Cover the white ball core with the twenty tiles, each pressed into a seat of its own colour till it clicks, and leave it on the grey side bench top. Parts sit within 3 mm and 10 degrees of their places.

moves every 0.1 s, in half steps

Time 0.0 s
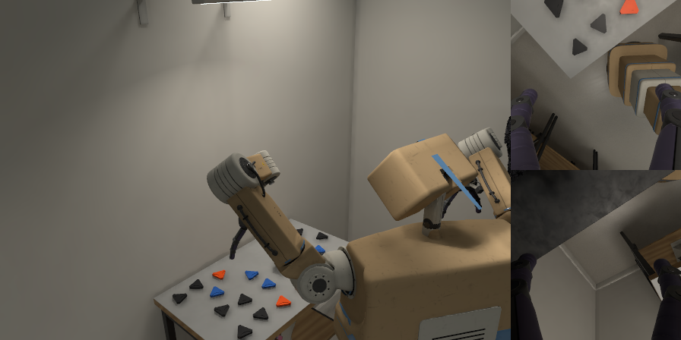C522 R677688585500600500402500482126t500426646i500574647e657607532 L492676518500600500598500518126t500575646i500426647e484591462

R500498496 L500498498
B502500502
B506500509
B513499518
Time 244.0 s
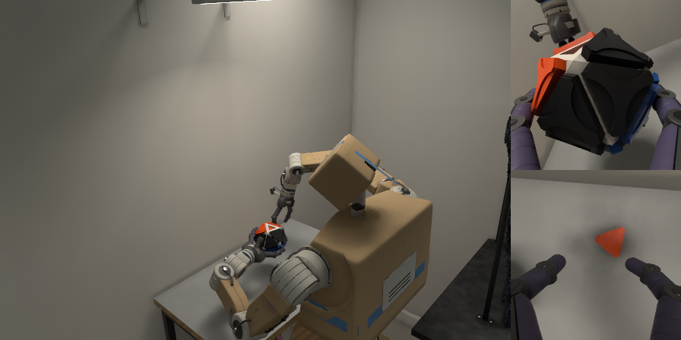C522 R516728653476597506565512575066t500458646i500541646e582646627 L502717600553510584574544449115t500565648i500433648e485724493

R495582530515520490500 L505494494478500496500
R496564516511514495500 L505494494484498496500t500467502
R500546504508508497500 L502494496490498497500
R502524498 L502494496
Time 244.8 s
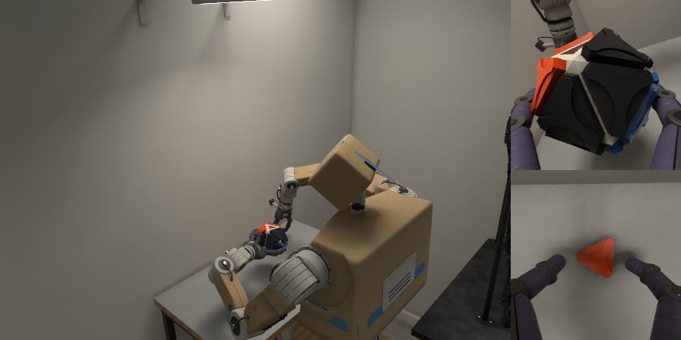C522 R515744658482597516574502567066t500458646i500541646e574656624 L503717599553520583576534444115t500565648i500433648e484722495

hold
Lt500467502
R502498496t500505500i500495500
R500512496
R499526494t500505500i500495500
R499526494t500505500i500495500 Lt500468503
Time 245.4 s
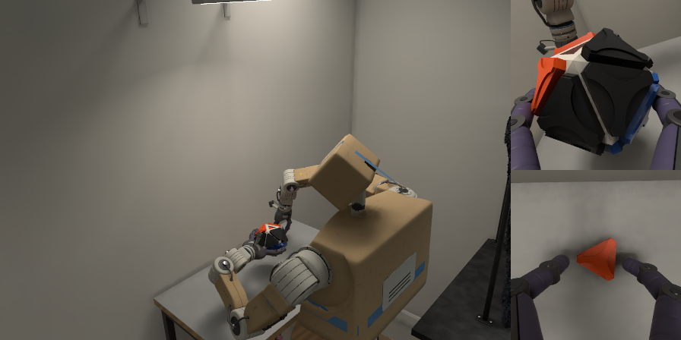C522 R515746658482597516574502567058t500463646i500537646e574658624 L503717599553519583576534444115t500565648i500433648e483722495

R500518496t500505500i500495500
R502508496t500505500i500495500
R502502496502500500500t500505500i500495500 Lt500467502
Rt500505500i500495500
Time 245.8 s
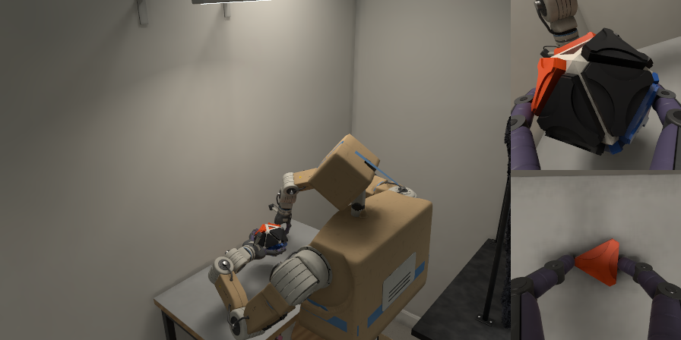C522 R514750658482597517574502567046t500469646i500532647e573660624 L503717599553519583576534444115t500565648i500433648e483722495

Rt500501500i500498500
Rt500504499i500493499
Rt500508498i500488497 Lt500467503
Rt500509498i500486497
R502496496t500510498i500486497
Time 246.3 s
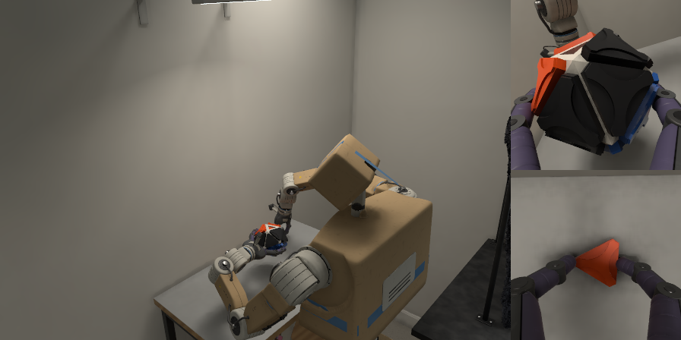C522 R514750658482597517574502567043t500470646i500530646e573660624 L503717599553519583576534444115t500565648i500433648e483722495

R503482494
R501462492
R500438486498496500500
R499418476498492502500
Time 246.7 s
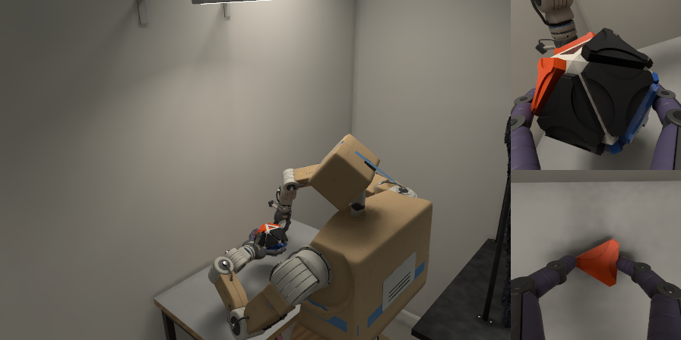C522 R514745657482597517574502567043t500470646i500530646e574655624 L503717599553519583576534444115t500565648i500433648e483722495

R498404464498488502500
R497400451496486502500
R494400443494486501500
R493406439496486502500 Li500542503
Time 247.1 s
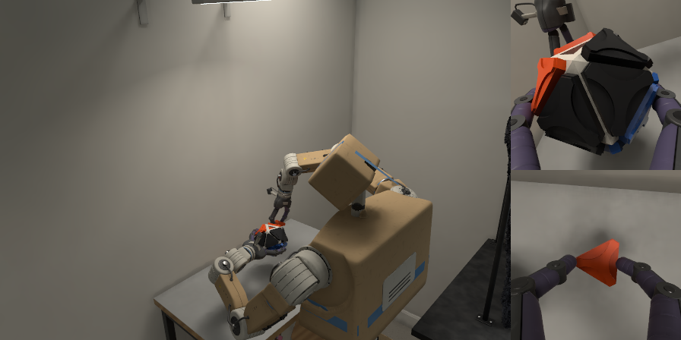C522 R513726650479597513568504574043t500470646i500530646e579642624 L503717599553519583575534444115t500565648i500433648e483722495

R491410433496486502500
R492410427496486502500
R490414422494486501500
R489420420494484501500
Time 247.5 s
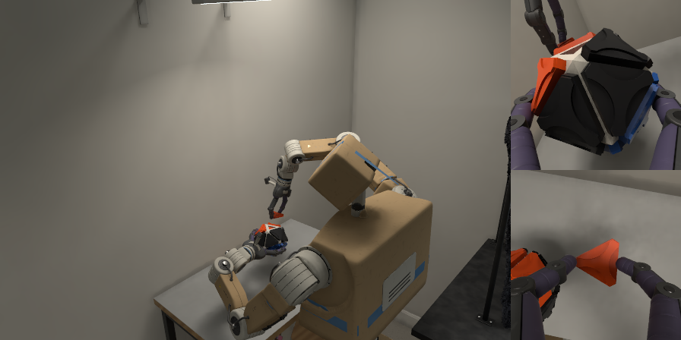C522 R511705634476597508559508580043t500471646i500530646e582631620 L503717599553519583575534444115t500565648i500433648e483722495

R487426414496484502500
R488434410496486502500
R484446408496486504500
R484464410496488504500
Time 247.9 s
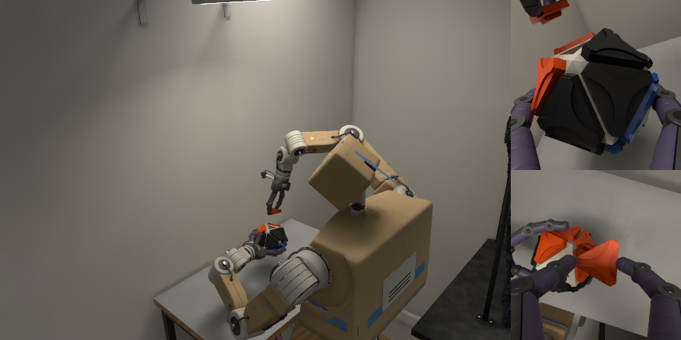C522 R508692616473596503550511586043t500471646i500530646e581623614 L503717599553519583575534444115t500565648i500433648e483722495

R486494422498488502500
R490522441498490502500
R494534465498494502500
R498530484
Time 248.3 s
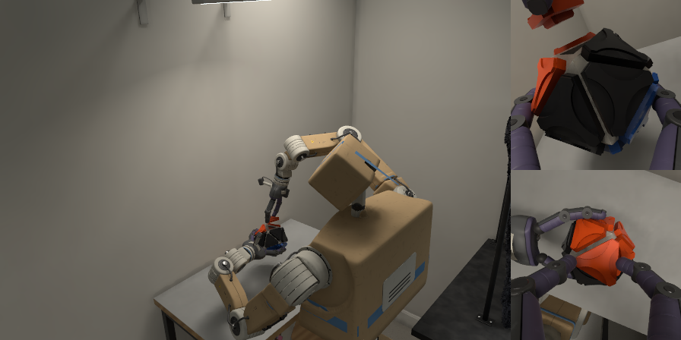C522 R505694604472596500544513589043t500471646i500530646e578624613 L503717599553519583576534444115t500565648i500433648e483722495

R501518492
hold
hold
hold
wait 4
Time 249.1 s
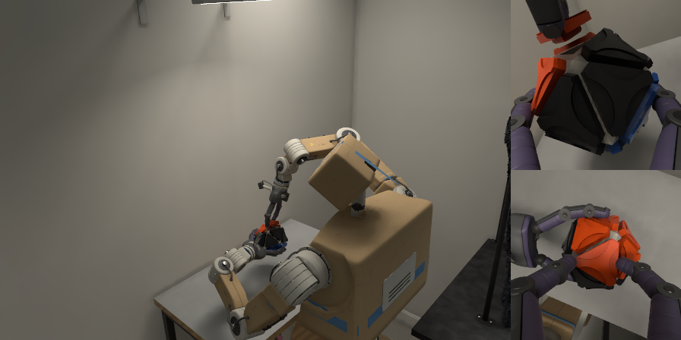C522 R505697603472596500544513589043t500471646i500530646e578626614 L503717599553519583576534444115t500565648i500433648e483722495

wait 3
R504504498500498502500
R504508498501498506500
R502510498504498504500
R500508496504500500500
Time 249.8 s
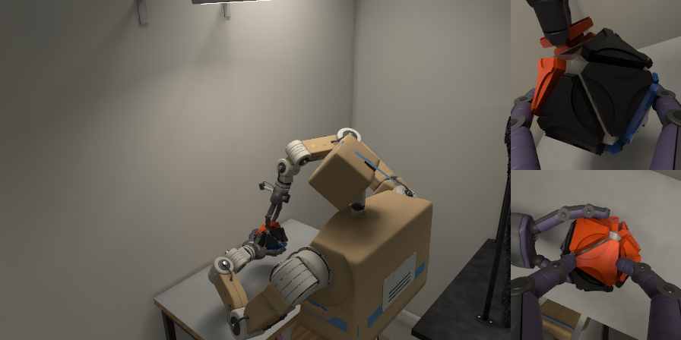C522 R505699603469595500542513590043t500471646i500530646e579627616 L503717599553519583576534444115t500565648i500433648e483722495

R501508494508500497500
R501504494511500495500
R501502494511500495500
R500500496509500495500
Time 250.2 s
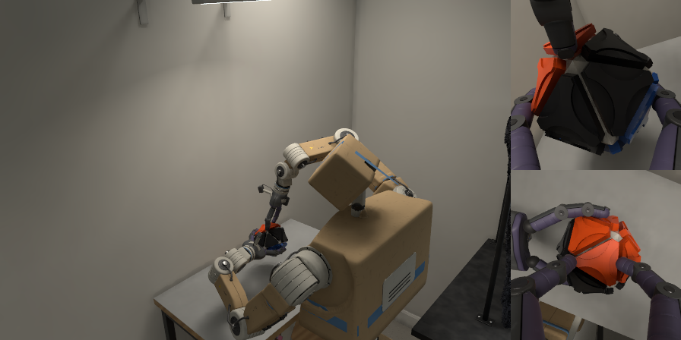C522 R505700602472596506543507590043t500471646i500530646e576626613 L503717599553519583576534444115t500565648i500433648e483722495

R502500498
hold
hold
R502498498t500508498i500489498
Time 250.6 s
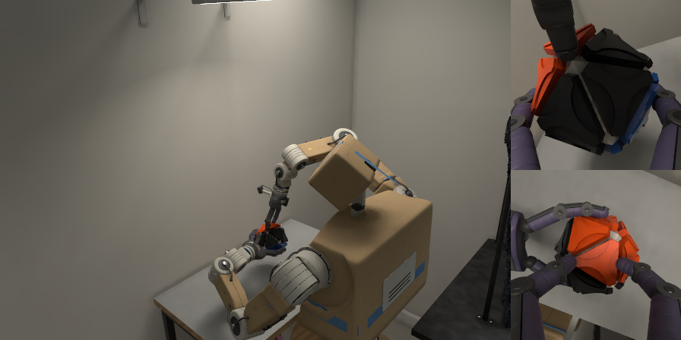C522 R505701602473596508542504590043t500471646i500530646e575626611 L503717599553519583576534444115t500565648i500433648e483722495

R502496498t500503499i500496499
Rt500499500i500501500
R502496498t500497500i500503500
R502490498t500495500i500505500
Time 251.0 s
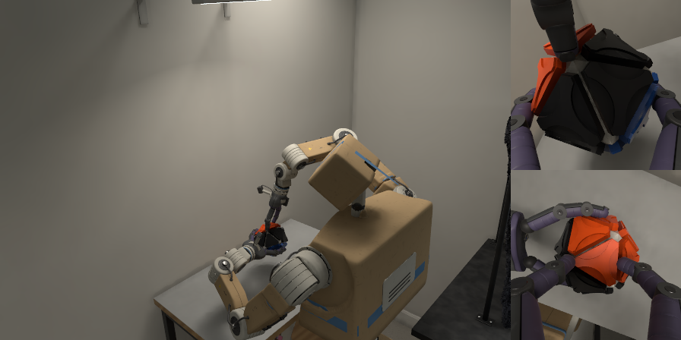C522 R505700602473596508542504590046t500468646i500531647e575626611 L503717599553519583576534444115t500565648i500433648e483722495

R504484500t500493500i500507500
R507482507491500505500t500495500i500505500
R509484511483500510500i500502500
R507490509485500508500
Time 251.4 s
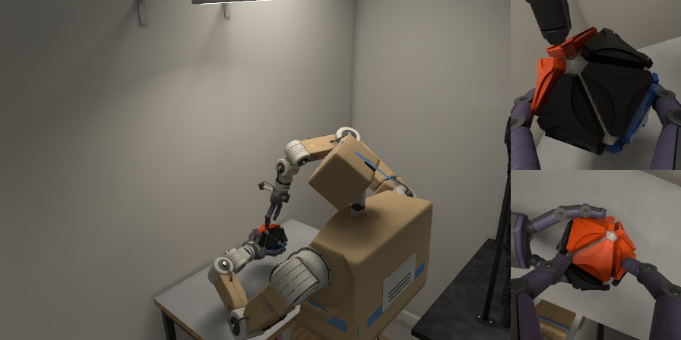C522 R505697604470595502542511590058t500462646i500537646e579626615 L502717599553519583576534444115t500565648i500433648e483722495

hold
hold
hold
hold
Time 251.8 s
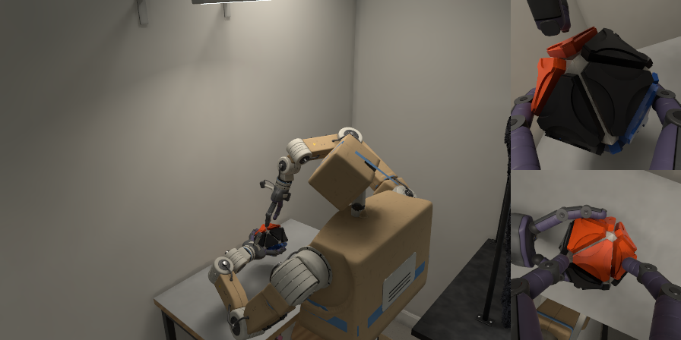C522 R506697604469595500542514590058t500462646i500537646e580626616 L503717599553519583576534444115t500565648i500433648e483722495

hold
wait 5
Rt500505500i500495500
Rt500512500i500488500
Rt500512500i500488500
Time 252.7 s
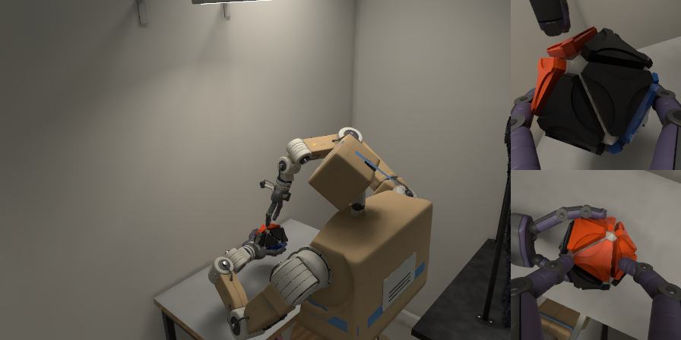C522 R506697604469595500542514590043t500470646i500530647e580626616 L503717599553519583576534444115t500565648i500433648e483722495

Rt500512500i500488500
Rt500512500i500488500
Rt500502499i500497499
Rt500506498i500492498
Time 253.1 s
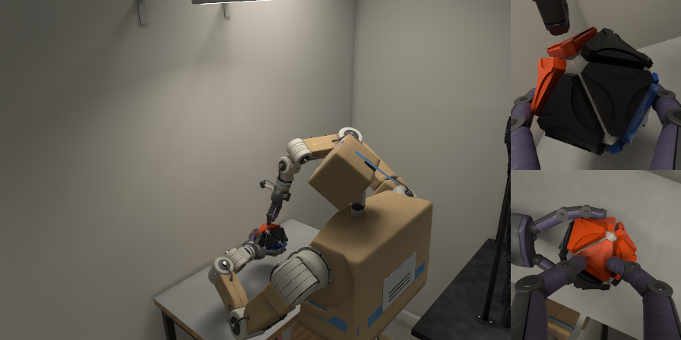C522 R506697604469595500542514590022t500480646i500520646e580626616 L503717599553519583576534444115t500565648i500433648e483722495

Rt500501500i500499500
Rt500505499i500495499
Rt500506499i500492498
Rt500502501i500498501
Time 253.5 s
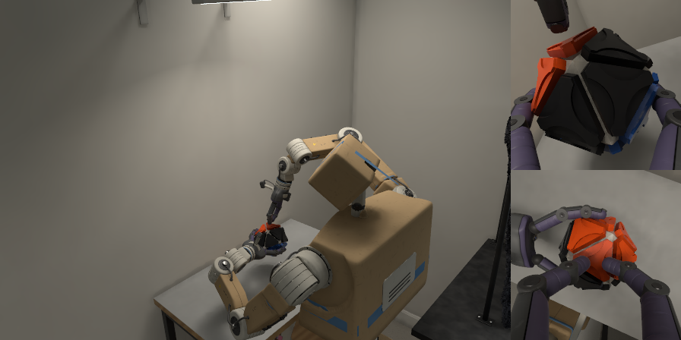C522 R506697604469595500542514590012t500486645i500514645e580626616 L503717599553519583576534444115t500565648i500433648e483722495

Rt500500501i500500501
R502498498t500498501i500502502
R502502496
R502508496
R500510496500500498500
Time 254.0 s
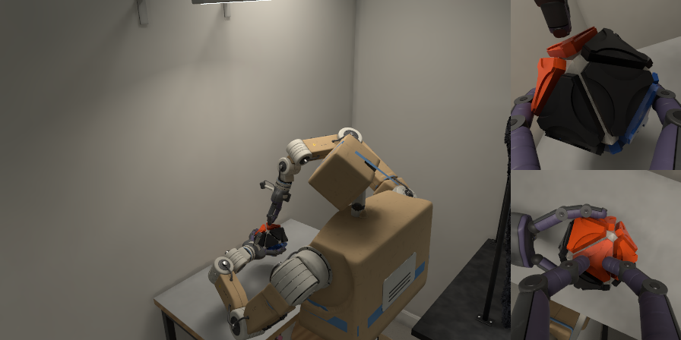C522 R506698604469595500542514590013t500485646i500515647e580627616 L503717599553519583576534444115t500565648i500433648e483722495

R500510496
R500510496
R502508496
R502506496
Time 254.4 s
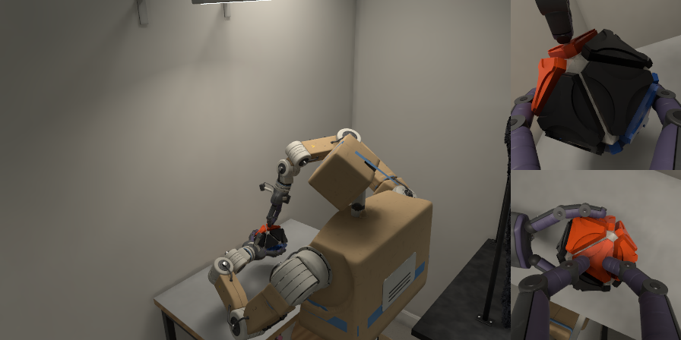C522 R505700604470595500542513590013t500485646i500515647e579628616 L502718599553520583575534444115t500565648i500433648e483722494

hold
R500498496t500499501
R502492498
R502492498
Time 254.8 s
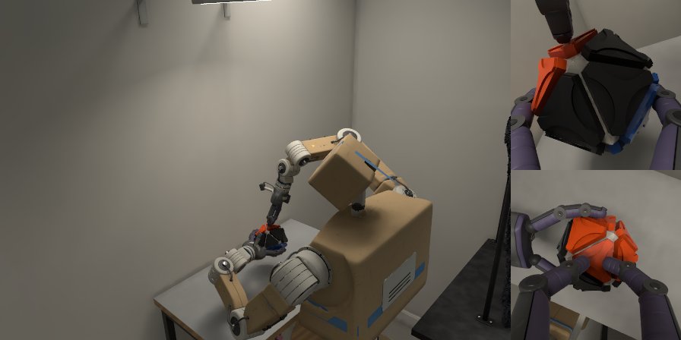C522 R506699604470595500542513590013t500485646i500515647e580627616 L503717599553519583575534444115t500565648i500433648e483722495

hold
hold
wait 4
R502494498t500496500i500503500
R502488498t500483499i500517499
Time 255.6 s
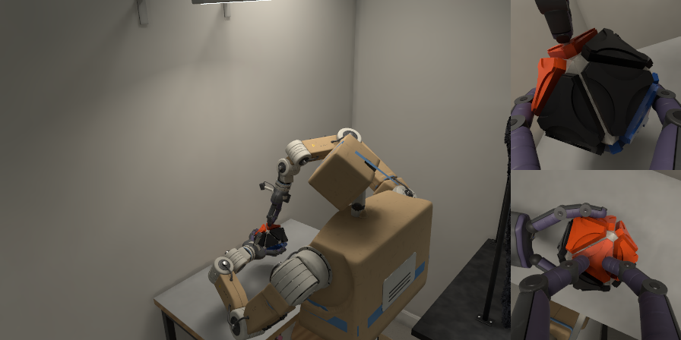C522 R506699604470595500542513590014t500484646i500515647e580627616 L503717599553519583576534444115t500565648i500433648e483722495

R506474503t500473499i500529499e507484493
R513460509t500479500i500523500
R526448523t500490500i500513500
R538444536 L502496498500500502500
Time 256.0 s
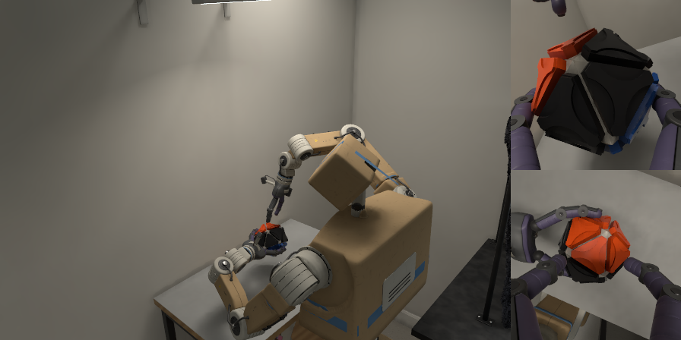C522 R508692606470595500542513590065t500459646i500540647e583623615 L503717599553519583576534444115t500565648i500433648e483722495

R551452550i500501500 L496496498495498508500
R556466554e555480508 L490496497491498513500
R555476552e553484508 L482498496483498522500
R550482544e543492509 L478500496479496528500e448456512
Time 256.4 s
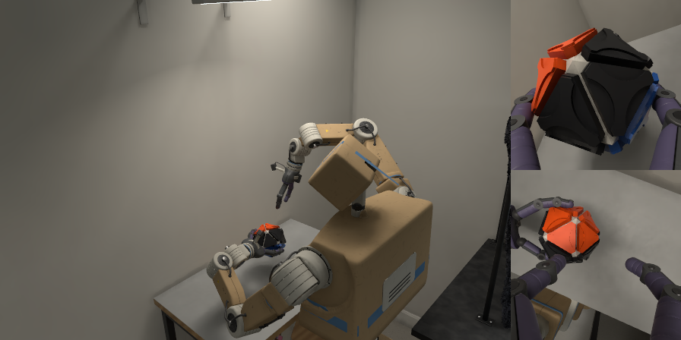C522 R518684618469595500542514590065t500459646i500541646e595619617 L501718599549530582573537442115t500565648i500433648e480720496

R537490532 L476500495479496530500e437444509
R526496521 L479504494477498530500i500541503e438436513
R513496509 L477504493476498532500e443426520
R506498503 L479504494477498530500e451422525
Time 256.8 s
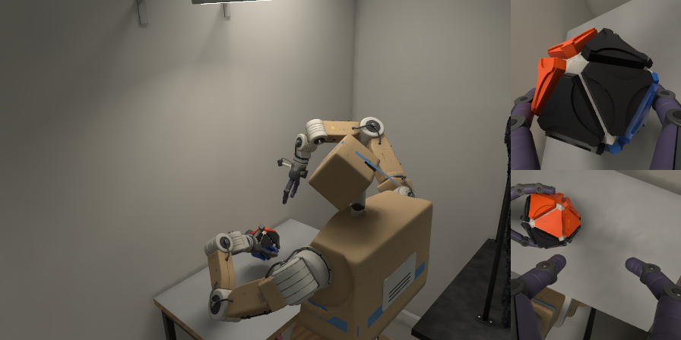C522 R524683623470595500542514590065t500459646i500541646e601619619 L495720599538553576565542437115t500565648i500433648e468707499

L478506496477498530500e461418530
L478508496475500529500e470414535
L482508496475500529500e484414538
L485512494475500527500e495418542
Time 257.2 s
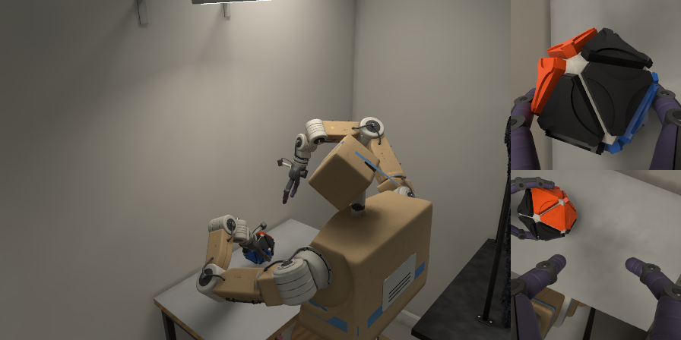C522 R524683624470595500542513590065t500459646i500541646e601619619 L491723598525573564557543430115t500565648i500433648e461690505

L486514496473500527500e505416545
L488516497473502527500e517418548
L490514499475502525500e527426549
L492512497477502524500e533440544
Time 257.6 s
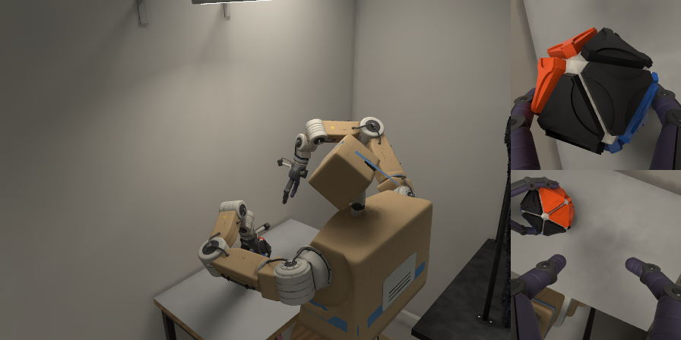C522 R524683624470595500542514590065t500459646i500541646e601619619 L487728598510587549548538421115t500565648i500433648e464674514

L494512495480502520500e538452542
L496512496484502516500e535462534
L498520496491500509500e520478518
L498522498498500504500e509490509
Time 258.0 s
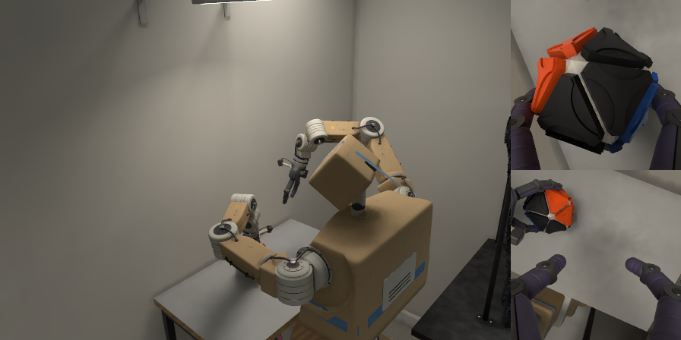C522 R524683624470595500542514590065t500459646i500541646e601619619 L486732597501592538543534417115t500565648i500433648e470666521

L498514496500500502500
hold
hold
hold
hold
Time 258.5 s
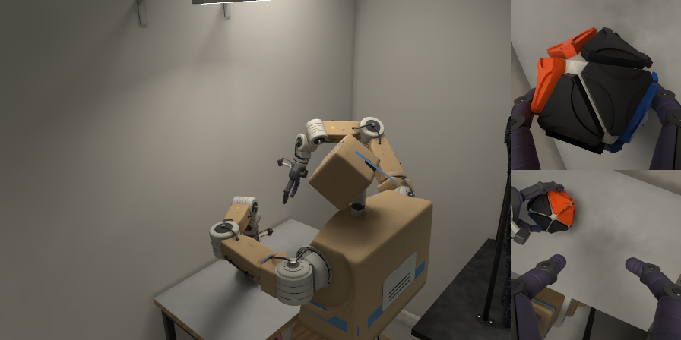C522 R524683624470595500542514590065t500459646i500541646e601619619 L486735597500593537543534416115t500565648i500433648e470666521

hold
R501496494
R499496494
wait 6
L499496494498500502500
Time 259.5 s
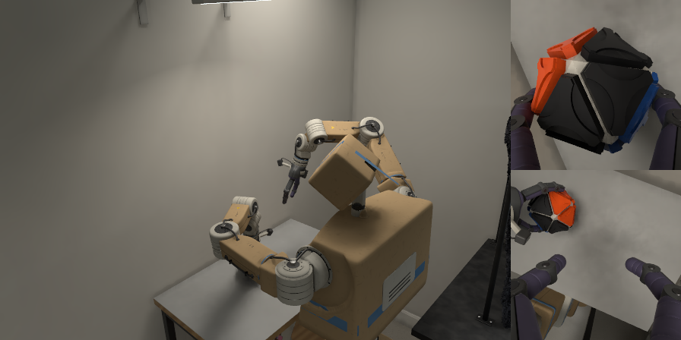C522 R524683623470595500542514590065t500459646i500541646e600618619 L486735597500593537543534416115t500565648i500433648e470666521

L499500494498500504500
L501502494
L500504496
L500504496
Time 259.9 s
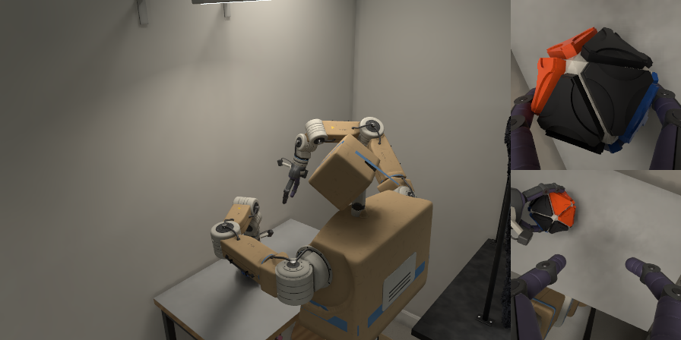C522 R524683623470595500542514590065t500459646i500541646e600618619 L486736597498593536543533416115t500565648i500433648e471667521

L500502496
L500500496t500466502
L500502496t500467502
L500498496i500542504
Li500543504
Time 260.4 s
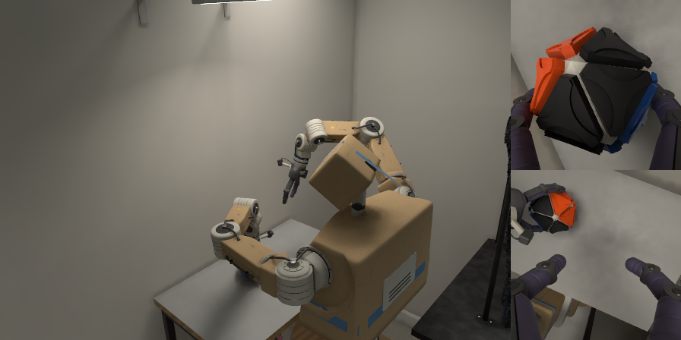C522 R524683623470595500542514590065t500459646i500541646e600618619 L486737597498593536543533416115t500564648i500432648e471667521

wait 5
Lt500477503i500530505
Lt500494502i500509503
Lt500501500i500499500
Lt500503500i500498500
Lt500503500i500499501
hold
hold
Li500504501
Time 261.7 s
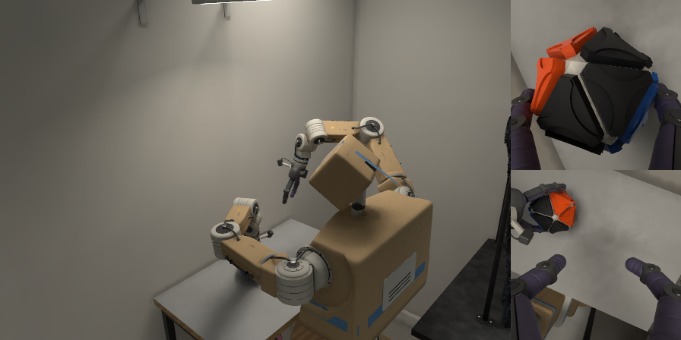C522 R524683623470595500542514590065t500459646i500541646e600618619 L485737597498593536543534416126t500569648i500426647e471667521

L501492494
L502470486i500505501e493474493
L502444478i500504502e487452489
L501416470t500501500i500501501e486428482
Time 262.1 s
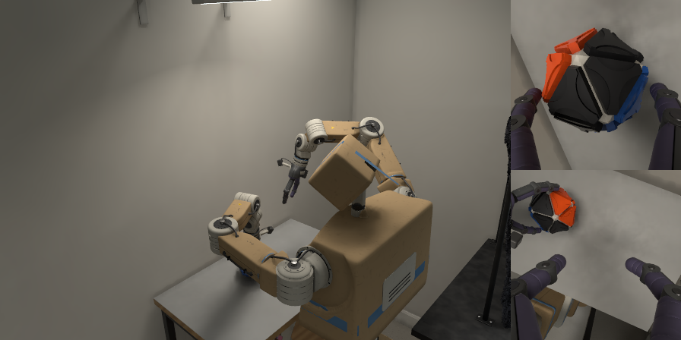C522 R524683623470595500542514590065t500459646i500541646e600619619 L486729594498593537543534416122t500569648i500431648e469662520

L502400466t500503499i500498499e488414477
L501398468t500504499i500496499e497406475
L501412472t500504499i500496499e505414476
L500432480t500502499i500497499e508434481
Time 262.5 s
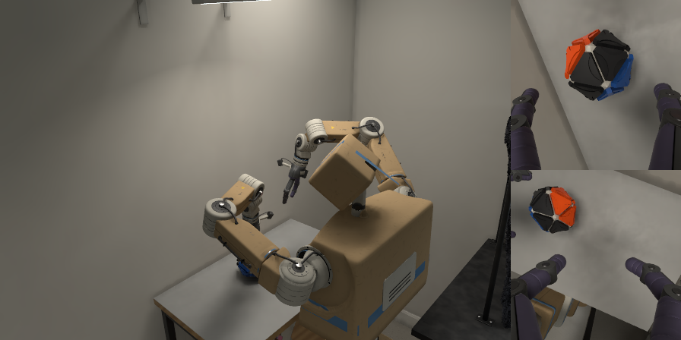C522 R524683623470595500542514590065t500459646i500541646e600618619 L486710589498593537543534416126t500574647i500427647e467644514

L502452486t500501499e509454487
L501474492e507476495
hold
hold
